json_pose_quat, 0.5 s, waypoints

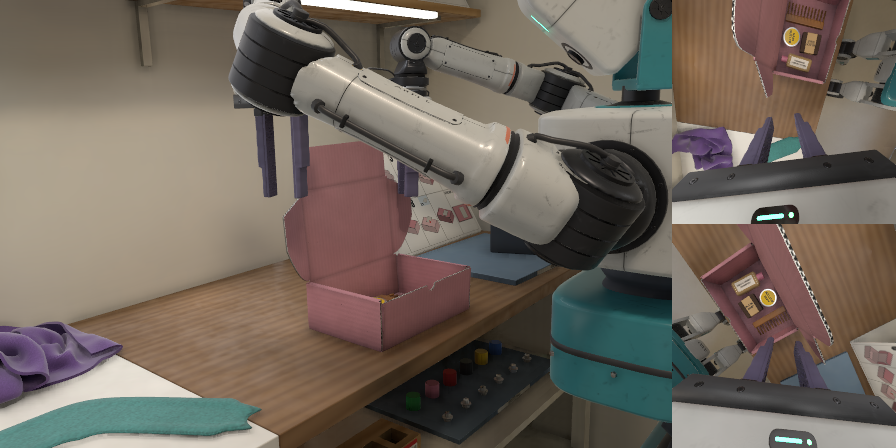R 500 -112 213, 1 5 -100, 78 -63 -3, 38. L 491 204 256, 0 0 -100, -95 -32 -1, 39. Base. Camera -168 806 380, 67 -72 -20, -74 -67 -4
{"right": {"position": [0.500, -0.112, 0.213], "rotation": [0.022, -0.902, -0.431, -0.014], "gripper": 0.038}, "left": {"position": [0.491, 0.204, 0.256], "rotation": [0.002, -0.811, 0.585, -0.001], "gripper": 0.039}, "base": [0.000, 0.000, 0.000]}

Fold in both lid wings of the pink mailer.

{"right": {"position": [0.547, -0.175, 0.228], "rotation": [0.029, -0.737, -0.674, 0.031], "gripper": 0.030}}
